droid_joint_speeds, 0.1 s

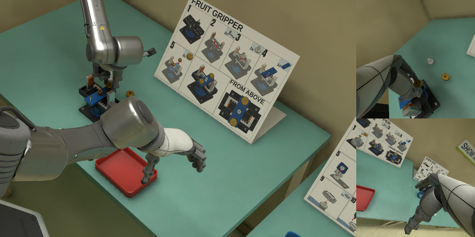R joints -5 111 -30 134 32 -31 80, 471 -457 256, 0 0 -100, 100 0 0, 104, tips 9 -10 133, 25 112 135, 7 113 135, -11 113 131. L joints 84 15 -102 95 93 -97 -162, 519 18 100, 0 0 -100, 19 -98 0, 11, tips 15 -31 134, 16 -70 136, 7 -47 80, -11 -44 71. Torso joints 825. Base. Camera 93 -1075 1132, 38 60 -70, 89 -45 9

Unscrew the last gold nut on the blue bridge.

[0.00, -0.01, 0.01, 0.00, 0.02, -0.01, -0.02, 0.00, 0.000, 0.000, 0.000, 0.000, 0.000, 0.000, 0.000, 0.000, 0.000, 0.000, 0.000, 0.000, -0.14, 0.01, 0.28, -0.44, 0.51, -0.04, 0.78, 1.00, 0.000, -0.041, -0.020, 0.002, 0.051, -0.021, 0.000, 0.000, -0.011, 0.000, 0.000, 0.000, 0.000, 0.000, 0.000, 0.00]
